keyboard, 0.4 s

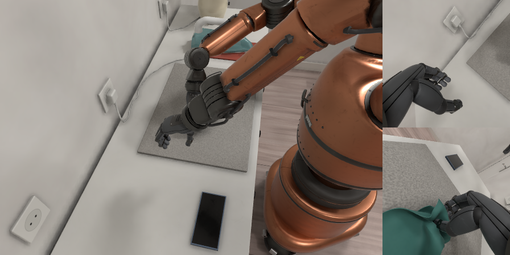R -1 699 597, 0 100 0, -13 0 -99, 19, tips 14 27 104, 17 62 105, 3 56 105, -11 60 102. L -52 548 409, 1 100 0, 97 -1 -23, 41, tips 12 -12 104, 18 -66 106, 4 -65 105, -11 -66 102. Camera 730, -2 77 64, 100 3 0

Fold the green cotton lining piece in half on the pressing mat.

R> a3 s12 z22 thumb 0 -1 0 middle 1 3 -1
